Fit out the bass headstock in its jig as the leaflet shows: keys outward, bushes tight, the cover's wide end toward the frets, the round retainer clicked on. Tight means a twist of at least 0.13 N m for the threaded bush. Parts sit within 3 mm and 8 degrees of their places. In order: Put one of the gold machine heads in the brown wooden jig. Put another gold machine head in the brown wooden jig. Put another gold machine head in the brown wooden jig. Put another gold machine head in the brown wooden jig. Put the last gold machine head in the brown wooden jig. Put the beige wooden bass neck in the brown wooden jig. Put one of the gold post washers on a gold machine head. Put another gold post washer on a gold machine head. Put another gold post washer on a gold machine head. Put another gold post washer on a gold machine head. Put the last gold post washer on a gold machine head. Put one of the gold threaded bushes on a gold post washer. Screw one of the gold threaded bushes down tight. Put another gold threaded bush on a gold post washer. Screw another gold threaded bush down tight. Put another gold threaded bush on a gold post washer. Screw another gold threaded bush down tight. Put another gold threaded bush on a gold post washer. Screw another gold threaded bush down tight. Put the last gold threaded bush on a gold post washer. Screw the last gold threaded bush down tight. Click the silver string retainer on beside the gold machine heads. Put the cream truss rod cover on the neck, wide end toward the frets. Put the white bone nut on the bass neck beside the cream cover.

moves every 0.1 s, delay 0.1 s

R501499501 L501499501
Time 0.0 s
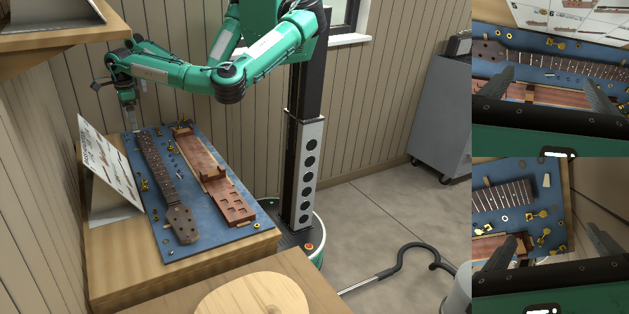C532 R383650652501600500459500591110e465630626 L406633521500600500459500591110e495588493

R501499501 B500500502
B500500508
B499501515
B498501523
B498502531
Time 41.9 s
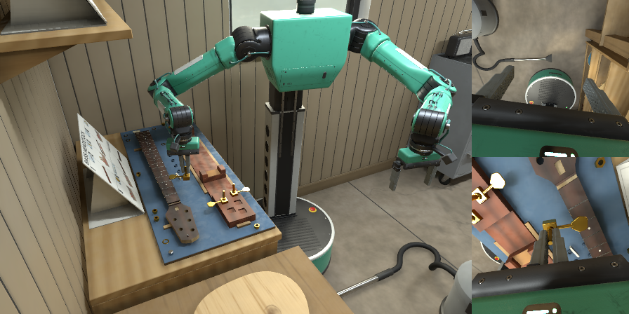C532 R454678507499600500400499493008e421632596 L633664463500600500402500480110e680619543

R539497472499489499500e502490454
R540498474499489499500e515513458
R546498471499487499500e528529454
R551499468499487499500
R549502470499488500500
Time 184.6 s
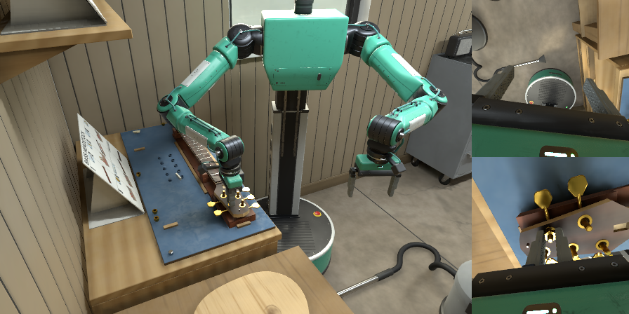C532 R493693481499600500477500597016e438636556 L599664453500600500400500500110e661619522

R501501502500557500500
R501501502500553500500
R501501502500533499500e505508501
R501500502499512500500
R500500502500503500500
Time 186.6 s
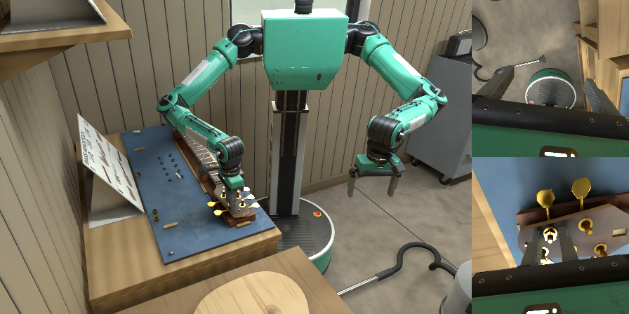C532 R493694481500600500449500586026e437634556 L599664453500600500400500500110e661619522

R501499501500443500500
R501499501500443501500
R501498501500443501500
R501498502500442500500
R501498501500442500500e498488494
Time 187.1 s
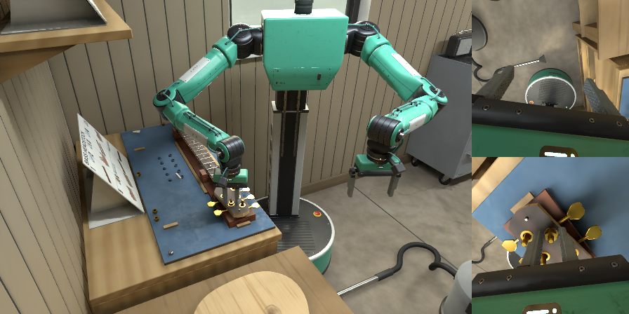C532 R493694481500600500400500496026e435628553 L599664453500600500400500500110e661619522

R501499501500443500500
R501498501500443501500
R501498501500442501500
R501499502500442500500
R500499502500443500500
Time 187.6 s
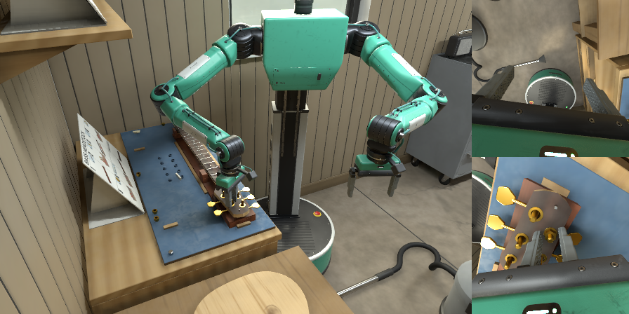C532 R493693481500600500459500409026e434623551 L599664453500600500400500500110e661619522

R500498501500443500500e500490494
R500498501500443500500
R500498501500443501500
R501499501500443500500
R501499501500443500500
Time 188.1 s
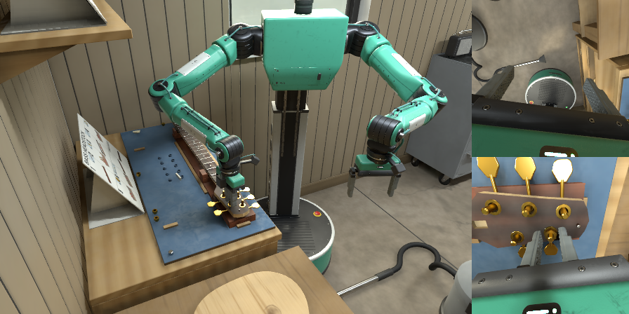C532 R493693481500600501552500415026e433618550 L599664453500600500400500500110e661619522

R500498501499447500500
R501498501499466500500e501494496
R501499501500488500474
R501499501
hold
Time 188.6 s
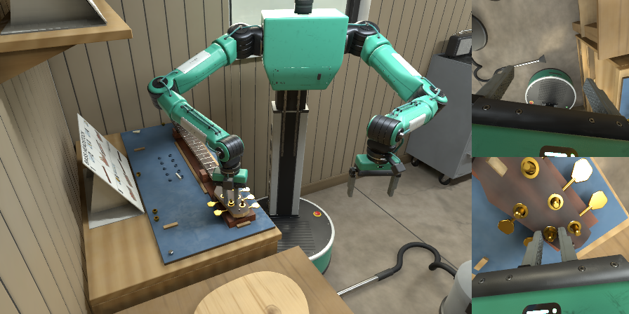C532 R493693481500600500598500482025e433615549 L599664453500600500400500500110e661619522

hold
R501499501500504500500
R501499501500524500500
R501499501500546500500
R501499501500556500500
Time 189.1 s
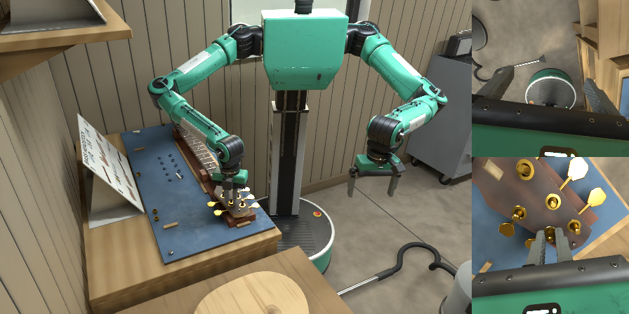C532 R493693481500600501595500467016e433616549 L599664453500600500400500500110e661619522

R501499501500557500500
R501499501500557500500e502506500
R501499501500558500500
R501499501500558500500
R501499501499557500500
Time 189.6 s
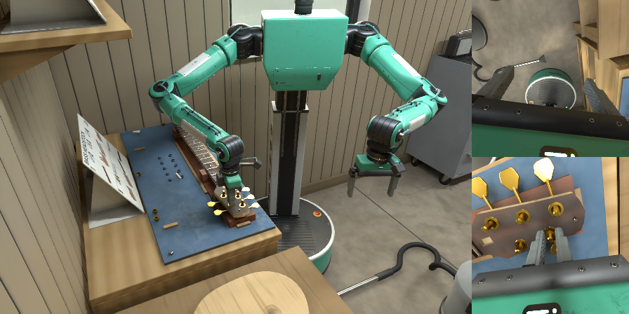C532 R493693481500600500516500401016e433620550 L599664453500600500400500500110e661619522

R501499501499557499500
R500499501500558499500e503507501
R501499501500558500500
R501499501500557500500
R501499501500558500500
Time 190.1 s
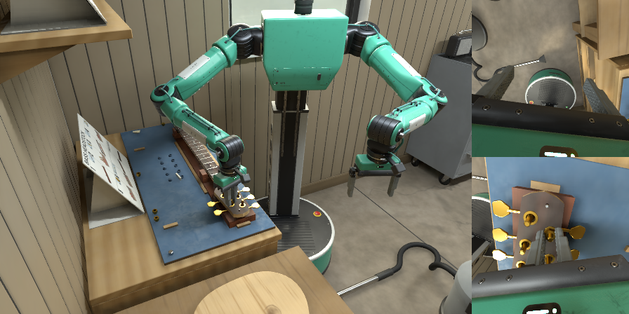C532 R493693481500600500420500440016e434625552 L599664453500600500400500500110e661619522

R501499501500558500500
R501499501499557500500e505509501
R501499501499557499500
R500499501500557499500
R501499501500558500500
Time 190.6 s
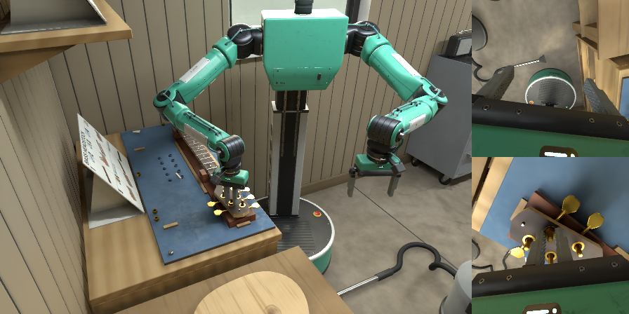C532 R493693481500600500410500543016e436630554 L599664453500600500400500500110e661619522

R501499501500558500500e506510501
R501499501499558500500
R501499501499557500500
R501499501499556499500
R501499501499557499500e508513503
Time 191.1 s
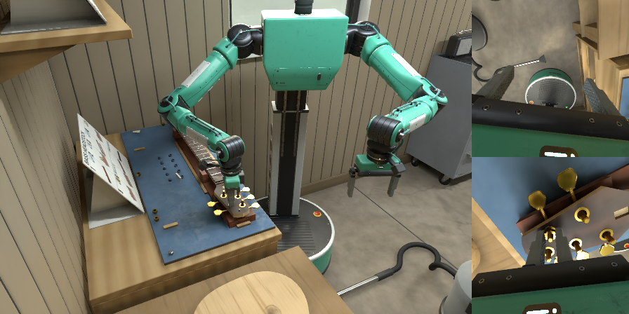C532 R493693481499600501497499600016e439637556 L599664453500600500400500500110e661619522

R501499501500554500500
R500499501500534500500
hold
hold
hold
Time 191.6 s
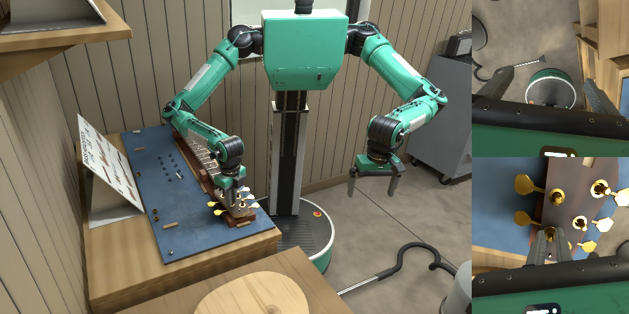C532 R493693481500600501565499576016e441642558 L599664453500600500400500500110e661619522

R501499501500500500515
R501499501500500500510
hold
hold
R500498501500487500500
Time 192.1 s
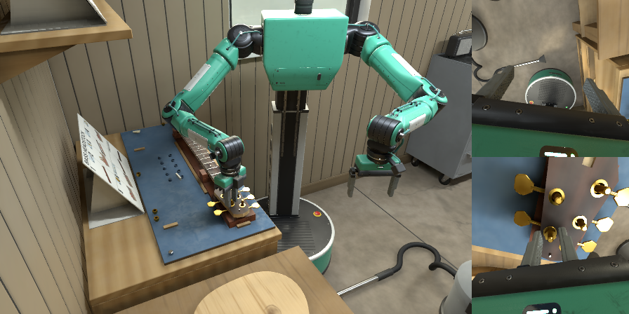C532 R493693481500600501565499576026e441642558 L599664453500600500400500500110e661619522

R500499501500464501500
R501499501499448501500e494486493
R501499501500444500500
R500498501500443500500
R501499501500443500500
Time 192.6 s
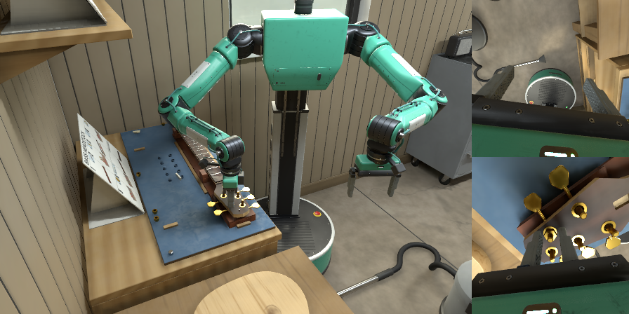C532 R493693481499600500491500600026e438637556 L599664453500600500400500500110e661619522

R500499501500443500500
R500499501500443500500e497487493
R501499501500442500500
R501498501500443500500
R500498501500443501500
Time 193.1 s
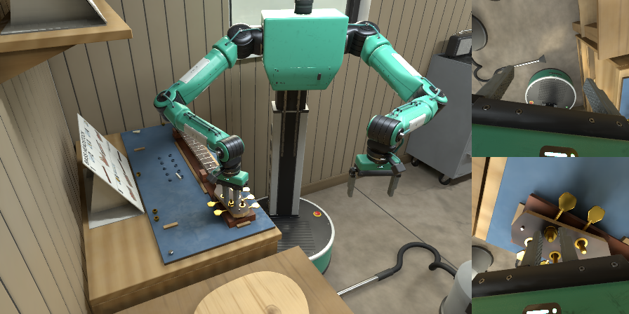C532 R493693481500600500407500538026e436630554 L599664453500600500400500500110e661619522

R500499501500443501500
R501499501500443500500e499489493
R501499501500442500500
R501498501500443501500
R501499501500442501500
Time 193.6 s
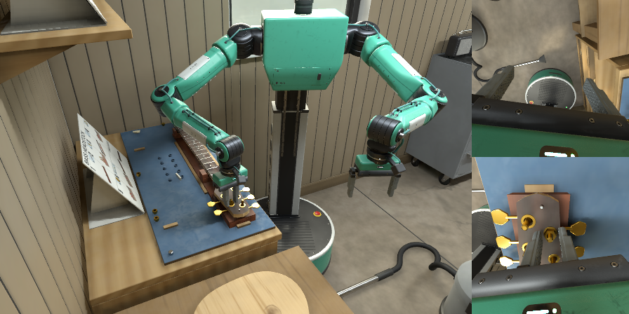C532 R493693481500600500417500444026e434625552 L599664453500600500400500500110e661619522

R501499501500443500500
R500499501500443500500e500491494
R500499501500443500500
R500498501500443500500
R501498501500443501500
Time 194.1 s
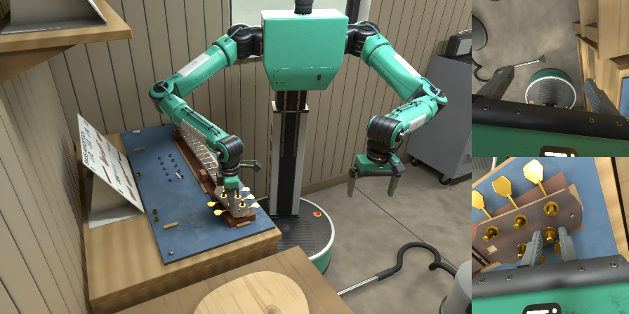C532 R493693481501600500522500402026e433620550 L599664453500600500400500500110e661619522

R501499501500443501500
R501499501500443500500e501492495
R501499502500442500500
R500498501500456500500
R501499501500478500500
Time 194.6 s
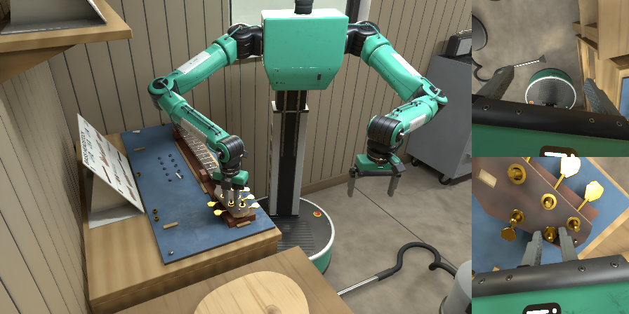C532 R493693481500600501596500472026e433616549 L599664453500600500400500500110e661619522

R501499501499495500474
hold
R500499501500500500500
hold
R501499501500513500500
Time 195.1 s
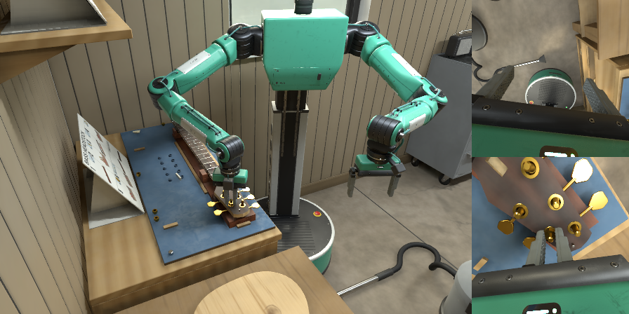C532 R493693481500600500598500483016e433616549 L599664453500600500400500500110e661619522

R501499501500537500500
R501499501500552500500e502505500
R501499501500557500500
R501499501500558500500
R501499501500557500500
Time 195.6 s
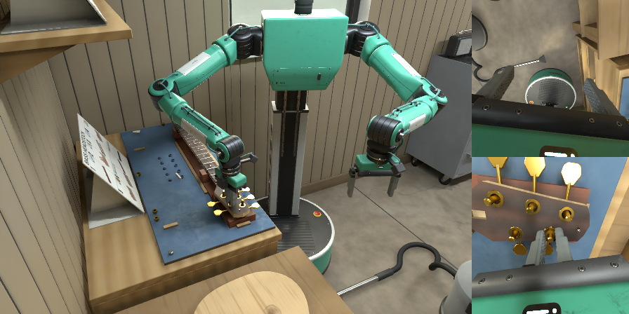C532 R493693481500600500556500417016e433618549 L599664453500600500400500500110e661619522

R501499501499558499500
R501499501499557499500e503507501
R501499501500557499500
R501499501500557500500
R501499501500558500500
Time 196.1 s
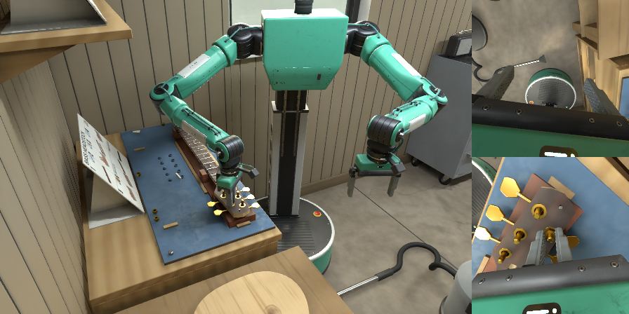C532 R493693481500600500463500407016e433622551 L599664453500600500400500500110e661619522

R501499500500558499500e504508500
R501499500500557499500
R501499500499557500500
R501499501499558500500
R501499500500557500500
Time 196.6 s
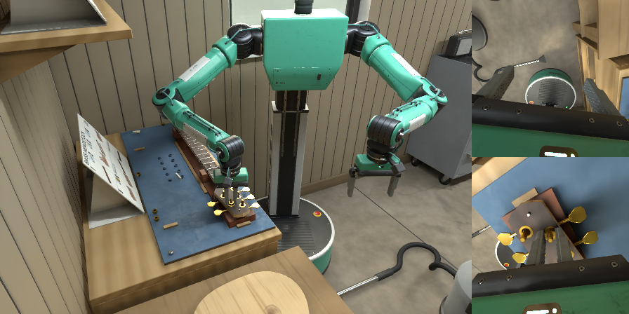C532 R493693481500600500400500501016e435627553 L599664453500600500400500500110e661619522

R501499501500558500500e505509501
R500499501499558499500
R500499501499557499500
R501499501500557500500
R501499501500558500500
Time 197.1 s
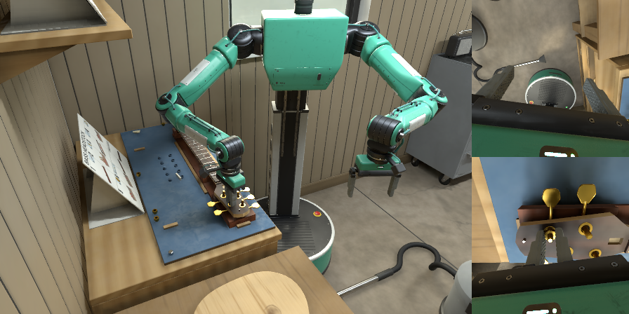C532 R493693481500600500455500589016e437633555 L599664453500600500400500500110e661619522

R501499501499558500500e507511502
R501499501499558500500
R500499501500557500500
R500499501500544500500
R500499501499521500500
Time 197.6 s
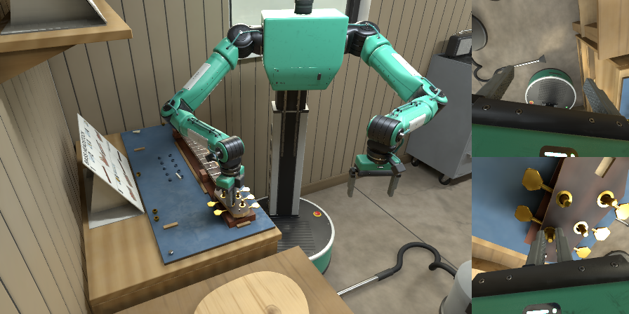C532 R493694481500600501557499582016e440640558 L599664453500600500400500500110e661619522

R501499501499505500500
hold
hold
R500499501500500500515
R500499501500500500510
hold
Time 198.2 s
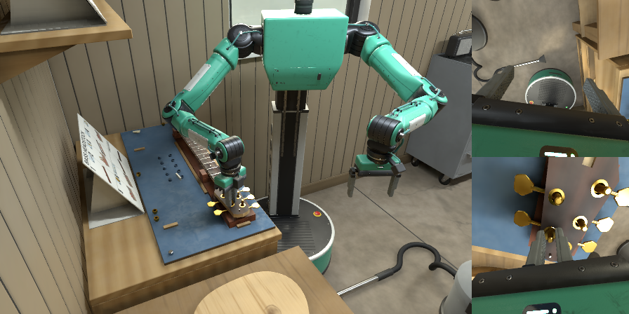C532 R493694481500600501565500576017e441642558 L599664453500600500400500500110e661619522

hold
R501499501500487500500
R501499501500465500500e496489494
R501498501500450500500
R500498501500446500500
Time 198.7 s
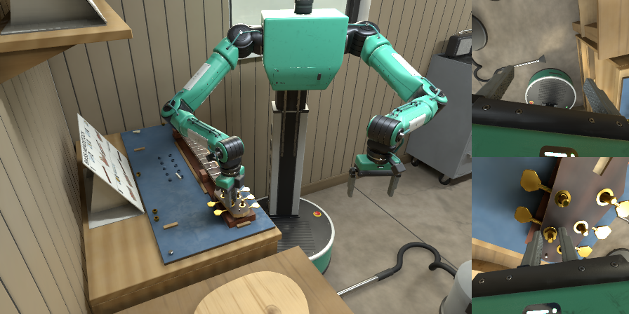C532 R493694481500600501553499585026e440640558 L599664453500600500400500500110e661619522

R500499501500445500500
R501499501500445500500e495487493
R501499501500445500500
R500498500499444500500
R501498501500445500500
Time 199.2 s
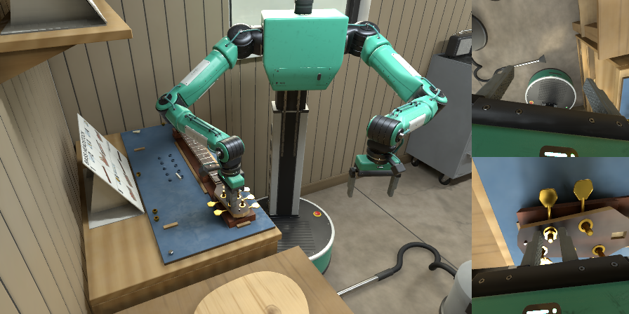C532 R493694481500600500454500589026e437633555 L599664453500600500400500500110e661619522

R501499502500445501500
R501499501500445501500e498489494
R501499501500445500500
R500498501500444500500
R500498501500445500500
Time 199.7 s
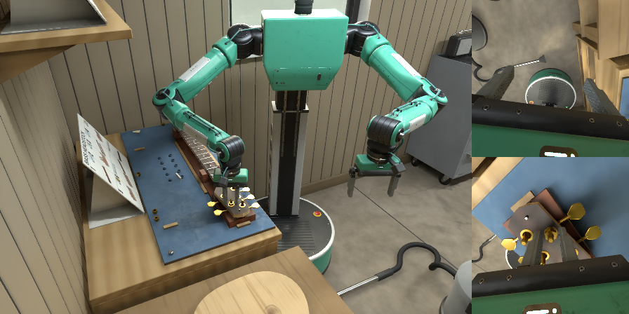C532 R493693481500600500400500494026e435627553 L599664453500600500400500500110e661619522

R501498501500445501500
R501499501500445501500e500490494
R501499501500445500500
R500499501500445500500
R500499501500444500500
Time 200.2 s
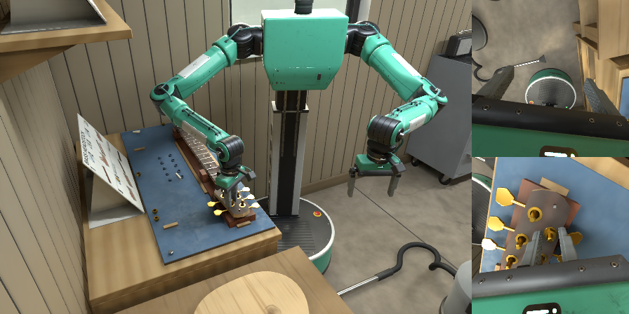C532 R493693481500600500455500411026e433622551 L599664453500600500400500500110e661619522

R501498501500445500500
R501499501500457501500
R500499501500480501500
R501499502500495500474
hold
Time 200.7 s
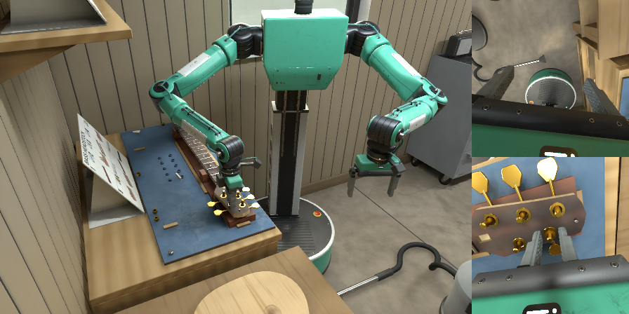C532 R493693481500600500534500406026e433620550 L599664453500600500400500500110e661619522

hold
hold
R500499501500513500500e502499497
R500499501500535500500
R500499501500550500500
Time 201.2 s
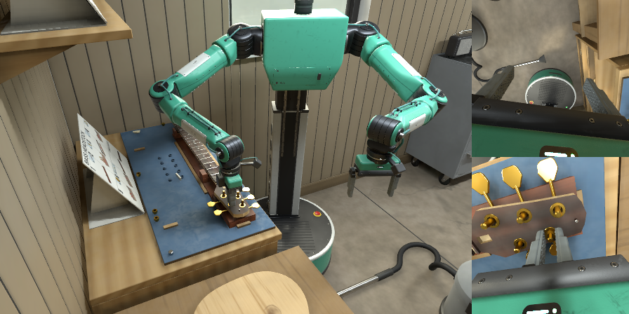C532 R493693481501600500527500404016e433619550 L599664453500600500400500500110e661619522

R500499501500555500500
R500499501500556500500
R501499501500555500500e504508500
R501499501500555500500
R501499501500555500500
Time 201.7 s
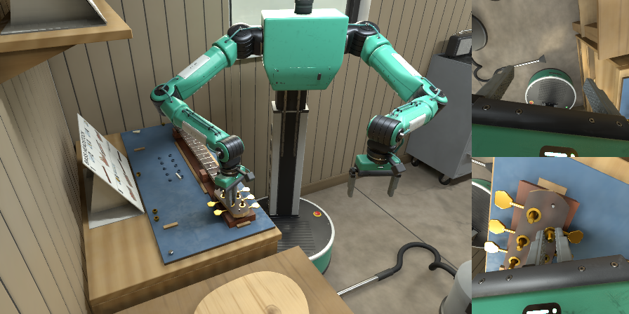C532 R493693481500600500441500419016e434624552 L599664453500600500400500500110e661619522

R500499501500554500500
R501499501499555500500e504508501
R501499501499556500500
R501499501500556499500
R501499501500555499500
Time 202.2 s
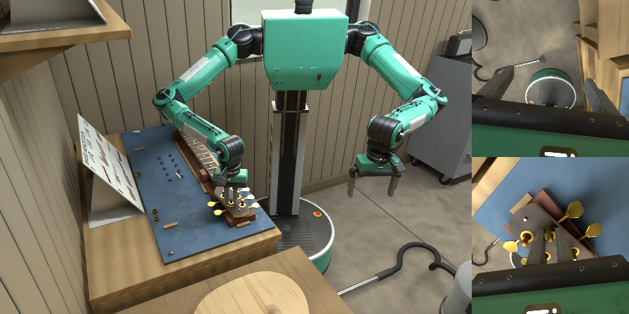C532 R493693481499600500402499522016e435629554 L599664453500600500400500500110e661619522

R501499501500556500500e506510501
R501499501500556500500
R501499501499556500500
R501499501499544500500
R501499501500521500500
